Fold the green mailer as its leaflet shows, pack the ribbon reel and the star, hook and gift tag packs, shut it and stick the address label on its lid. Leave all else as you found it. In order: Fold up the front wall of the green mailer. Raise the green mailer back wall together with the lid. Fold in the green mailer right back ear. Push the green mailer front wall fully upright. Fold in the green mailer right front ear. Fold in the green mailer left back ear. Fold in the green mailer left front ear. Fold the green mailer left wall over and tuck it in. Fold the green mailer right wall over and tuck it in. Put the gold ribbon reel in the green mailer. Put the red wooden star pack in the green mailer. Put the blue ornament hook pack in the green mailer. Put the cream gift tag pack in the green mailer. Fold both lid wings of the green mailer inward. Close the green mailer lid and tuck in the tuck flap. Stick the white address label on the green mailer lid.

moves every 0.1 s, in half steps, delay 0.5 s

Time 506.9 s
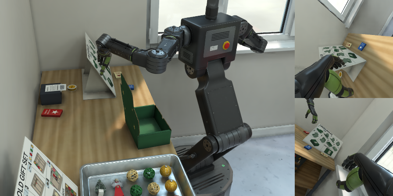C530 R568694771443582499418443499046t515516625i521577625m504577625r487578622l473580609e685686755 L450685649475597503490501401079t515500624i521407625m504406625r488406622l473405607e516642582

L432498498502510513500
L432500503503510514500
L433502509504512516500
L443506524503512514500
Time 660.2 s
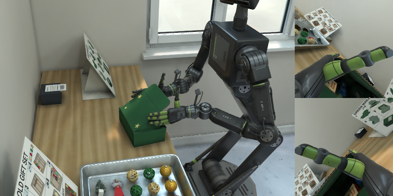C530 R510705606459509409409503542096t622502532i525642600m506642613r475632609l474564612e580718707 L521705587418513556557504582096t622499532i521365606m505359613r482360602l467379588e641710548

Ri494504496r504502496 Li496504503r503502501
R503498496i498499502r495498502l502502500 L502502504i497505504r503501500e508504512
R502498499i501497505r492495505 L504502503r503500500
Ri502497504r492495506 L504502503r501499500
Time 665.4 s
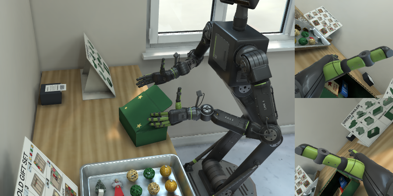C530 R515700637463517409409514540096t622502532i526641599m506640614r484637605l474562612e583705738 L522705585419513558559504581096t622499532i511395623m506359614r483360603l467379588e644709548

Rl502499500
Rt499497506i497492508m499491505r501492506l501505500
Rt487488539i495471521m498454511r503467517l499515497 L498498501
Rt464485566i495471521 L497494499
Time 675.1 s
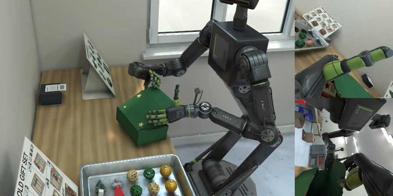C530 R514697621502530405582445484033t516523625i521571626m504570626r487571621l472573610e553706704 L520701584419513558559503581096t622499532i511396624m506359614r483360603l464380589e640708545

L497434486491502496500
Rt495504499 L495434485486504489500
L494446487485506488500
Rt495505499 L493460495488504490500
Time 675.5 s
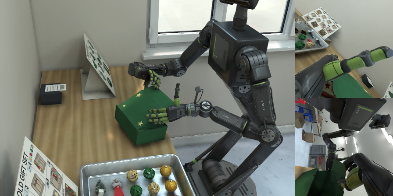C530 R514697621502530405582445484032t514523624i521571626m504570626r487571621l472573610e553706704 L520699583420513558559503581096t622499532i511396624m506359614r483360603l464380589e640707543

R503498501t496505499 L495476498493502495500
Ri501496500
hold
Rt497506499
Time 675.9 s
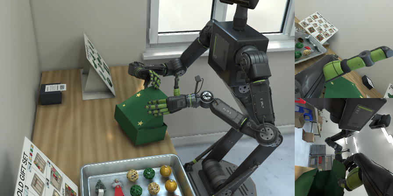C530 R514697621502530405582445484033t513523624i521570625m504570626r487571621l472573610e553706704 L519685579421521558560506579096t622499532i511396624m506359614r483360603l464380589e633699530

Ri501496499
hold
Rt497505498 Lt498504510i505501501m499513507r502515511l506501501
L498492501495502498500t485512543i510511502m498546512r504538519l508509508
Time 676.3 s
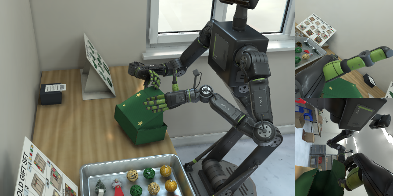C530 R514697621502530405582445484032t514523624i521570626m504570626r487571621l472573610e553706704 L518681578423527558562507578096t622499532i511396624m506359614r483360603l464380589e627693525

L494484501490504494500t461514568i509512502m498544510
L489476501483506488500t432508572i506511500r502524508l503509508
L485472501478506484500t410493551i502509499m500510499r501510501l502509507
L481474503475508481500t429486526i501510500m500512500r500512500l502509506e439454472
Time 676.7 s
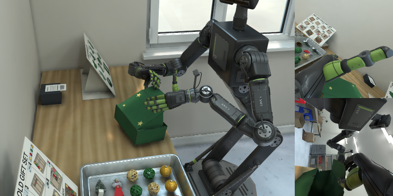C530 R514697621502530405582445484032t514523624i521570625m504570626r487571621l472573610e553706704 L518681578423526558562507578096t622499532i511396624m506360614r484360603l464380589e627693525

Rt497505499 L479478504475508481500t459489508i500512500m500512500r500511500l502511507
L479486504475508481500t487497501i500512500m500512500r500512500l501509505
L480492505475508481500t497496500i500512500m500512500r500512500l501505503
Rt496505500 L476496505475508481500t500490500i500512500m500512500r500512500l501506503
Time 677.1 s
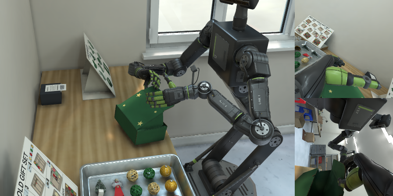C530 R514697621502530405582445484032t515523624i521570625m504570626r487571621l472573610e553706704 L516678578427536558565511575092t571514609i521410626m504405625r487398622l470389598e622689521

L474498506475508481500i500512500m500512500r500512500l501510503
Ri500496500 L472502507473508482500t500490500i500513500m500512500r500512500l500511503
Ri500496499 L471504508473508482500t500490500i500506500m500512500r500512500l500512501
L471506510475508481500t500490500i500505500m500510500r500512500l500512500
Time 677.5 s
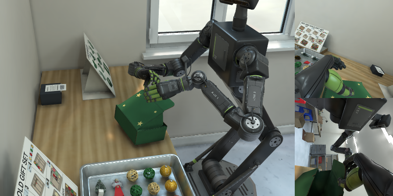C530 R514697621502530405582445484032t515523624i522570625m504570626r487571621l472573610e553706705 L512676578436554554570514570067t515502625i521422625m504417625r488411622l472401605e610681518

L471508510475508481500t500489500r500512500l500511500
L470512506475508481500t500488500i500502500r500505500l500511500
L469516505475506481500t500487500r500505500l500512500e450476521
L463526503475506481500t500486500m500501500l500512500
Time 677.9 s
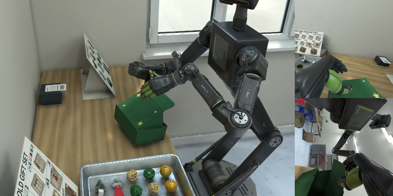C530 R514697621502530405582445484032t515523625i521571626m504570626r487571621l472573610e554706705 L506677579449574544577517561039t515490625i521439626m504434626r488428622l473414609e597677519

Ri500495500 L459534503476508483500t500495498i500502499m500502499l500510500
Rt496505498 L458544501476508483500t501485495i499508497m500505498
L462548499477506485500t500497499i500501500m500501500
L470552502478506484500t501487497i500505498m500502499
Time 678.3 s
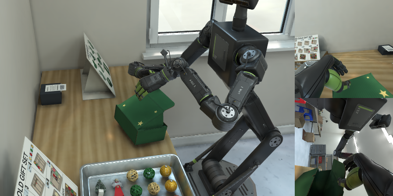C530 R514697621502530405582445484032t515523625i521571625m504570626r487571621l472573610e554706705 L499680580463588531583516553020t515477625i521442626m504442625r488439622l472428609e585674524

L478554505478506484500t502479492i499509496m500504498
L487556506480506488500t503473487i499514493m500507496
L497558508484504490500t499507503i500495502m500496502
L504550507489502492500
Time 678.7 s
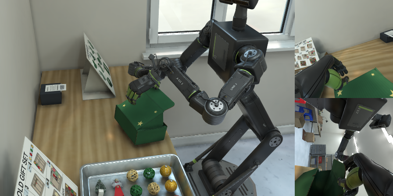C530 R514697621502530405582445484032t515523625i521571626m504570626r487571621l472573610e554706705 L491690580477596516588513546002t516463622i521447624m504445624r488442622l472440609e575671530

Ri501495499 L507536505494502496500
L506518504497502499500
hold
hold
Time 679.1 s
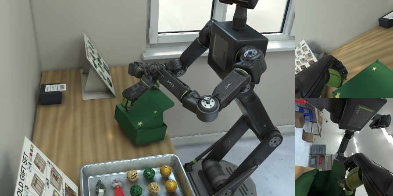C530 R514697621502530405582445484032t515523624i521570626m504570626r487571621l472573610e554706705 L487702580489599502591510540000t515453620i521447624m504448623r488442622l472440609e570672536

Ri500496499
L503500501
L503502501
L504504500e499496498
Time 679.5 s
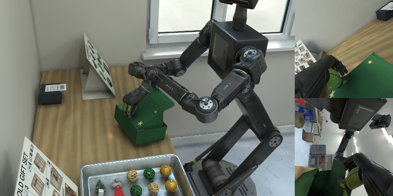C530 R514697621502530405582445484032t515523624i521570626m504570626r487571621l472573610e554706705 L487709581492600498592508539006t515463624i521443626m504443626r488442622l472440609e569675538

Rt496505499 L505504502t500501500
L505504502
Ri501495499 L506504504t500503501
Rt495506499 L505506502
Ri502495499 L505506502
L505504502t500504501
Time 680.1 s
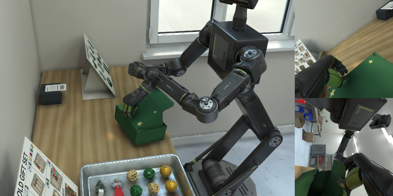C530 R514697621502530405582445484032t516523624i520570625m504570626r487571621l472573610e554706705 L488710581492600497592508539005t515462624i521443626m504442626r488442622l472440609e569674538

Rt494506499 L505502502
Ri501495499 L504504503t499504501
Rt493506499 L504504503t499505501
L504504503
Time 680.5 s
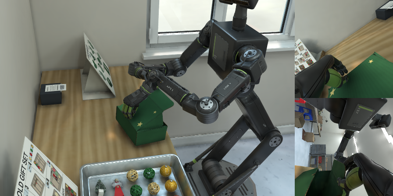C530 R514697621501530405582445484032t516523624i520570625m504570626r487571621l472573610e554706705 L488711581492600498592508539005t515462624i521443626m504442626r488442622l472440609e570675538

Rt492506498
L504502503
L505502502
Rt491506498i501494499 L505502502
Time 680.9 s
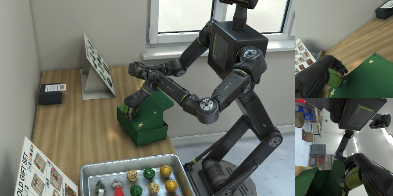C530 R514697621501530405582445484032t517523625i521571625m504570626r487571621l472573610e554706705 L489712581492600498592508539005t515463624i521443626m504442626r488442622l472440609e570675538

L504502500
Lt500504501
L503500501
Rt491505498 L505500502t500504501
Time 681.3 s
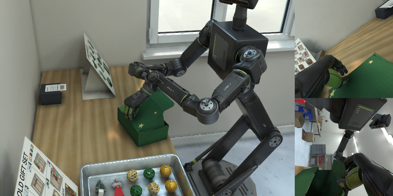C530 R514697621501530405582445484032t517524625i521571625m504570626r487571621l472573610e554706705 L489713582492600498592508539007t514464624i521443626m504442626r488442622l472440609e570676538

L505502502
Rt490505498 Lt501504501
Ri501494499 L503502501
Rt490506498 L503504501
L504504503
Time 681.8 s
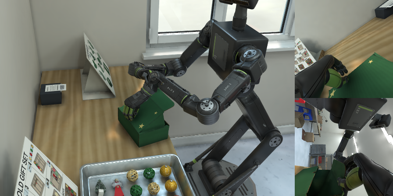C530 R514697621502530405582444484032t516523624i521571625m504570626r487571621l472573610e554706705 L489714582492600498592508539006t515464624i521443626m504442626r488442622l472440609e570676538

R503498501500500500500 L502498499t500505501
Rt489507498 L500498500
R502498499
Ri500494500 Lt500505501
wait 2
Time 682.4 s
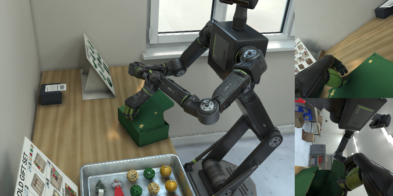C530 R514697621502530405582444484032t516523624i521570625m504570626r487571621l472573610e554706705 L490714582492600498592509539005t515463624i521443626m504442626r488442622l472440609e571676538

R503500501497500508500i501494499 L504500503
R503502501496500513500
R503504501495500516500
R503504501493500517500 L504502503
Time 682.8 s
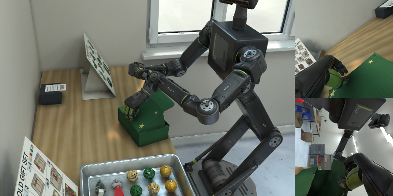C530 R514697621502530405581443484032t515523624i521570626m504570626r487571621l472573610e554706705 L489714582492600498592508539007t515464624i521443626m504442626r488442622l472440609e570676538

R503504501493500517500i502494498
R503504501495500516500t491506498 Lt501505502
R502504499495500516500 L504502503
R502502499495500516500
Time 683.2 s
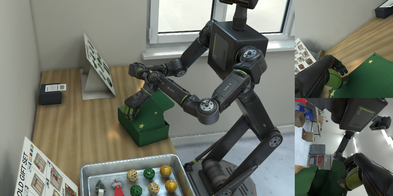C530 R514698621501527404583447485032t515523624i520570626m504570626r487571621l472573610e554706705 L489714582492600498592508539006t515464624i521443626m504442626r488442622l472440609e571676538

R503502501495500516500
R504504500493498517500
R502504499493498517500i501495499
R502504499495500516500
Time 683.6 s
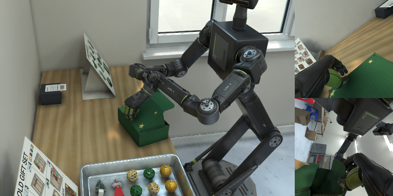C530 R514699621498522403588455488032t515523624i521570625m504570626r487571621l472573610e555707704 L490714582492600498592509539006t515463624i521443626m504442626r488442622l472440609e571676538

R502504499494500514500
R503504501494500514500t492506498
R502502499495500516500 Lt502506501
R502502499495500516500
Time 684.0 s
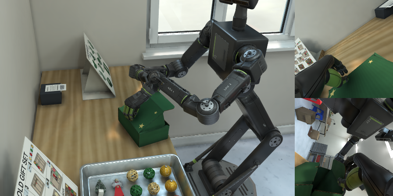C530 R514700621497516401592463491032t515523624i521570625m504570626r487571621l472573610e556707704 L490714582492600498592509539006t515463625i521443626m504442626r488442622l472440609e571676538

R502504499495500516500
R502504499494500514500 Lt501506501
R502500499496500511500i500494500 L503502501
hold
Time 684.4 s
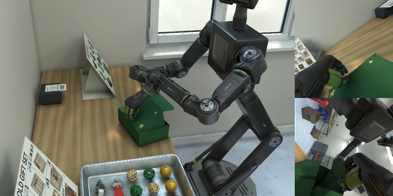C530 R514702621495511401595471492032t515523624i521570625m504570626r487571621l472573610e556708704 L490714582492600498592508539006t515463625i521443626m504442626r488442622l472440609e571676538

hold
Lt500505501
Rt493505499
R502500499497500508500
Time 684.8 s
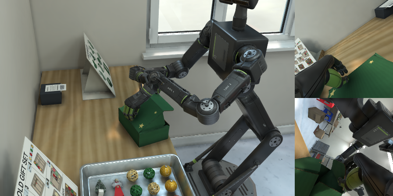C530 R514702621495506400597479493032t515524624i521571625m504570626r487571621l472573610e557708703 L490714582492600498592508539007t515464624i521443626m504442626r488442622l472440609e571676538

R500504500494500514500i501494499 Lt500504501
R499504498493500517500t493504498i501494498
R499502498493500517500 Lt499504501
R499502498493500517500
R500504500495500516500i502494499 Lt499504501
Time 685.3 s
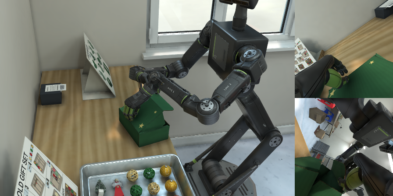C530 R514702621495506400598481494031t515524624i521571626m504570626r487571621l472573610e557708703 L490714582492600498592508539007t516465624i521443626m504442626r488442622l472440609e571676538

R500504500495500516500t494504499
R499504498493500517500
R499502498493500517500 Lt498503501
R500502500495500516500
